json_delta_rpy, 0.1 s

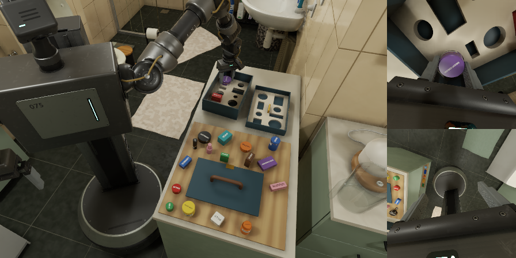R 371 -109 330, 0 0 -100, 0 -100 0, 110. L -199 682 41, 0 0 -100, 9 -100 0, 51. Camera 741 224 868, -62 18 -77, 28 96 0

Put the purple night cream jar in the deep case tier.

{"left": {"position": {"x": -0.2, "y": -0.4, "z": -0.2}, "grip": 0.59}}
